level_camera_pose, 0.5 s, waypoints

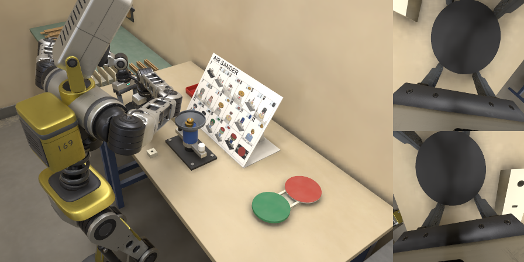R -222 920 1294, -9 99 8, 72 0 70, 71. L -308 919 1382, 8 99 -8, -71 0 -70, 70. Base. Camera 934, 0 62 79, 100 0 0
R445730574491599508572500570071 L423730595508599492429500430070 B500500500

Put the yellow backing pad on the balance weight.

R444714574491599510572500569071 L425713594510599490428500430070
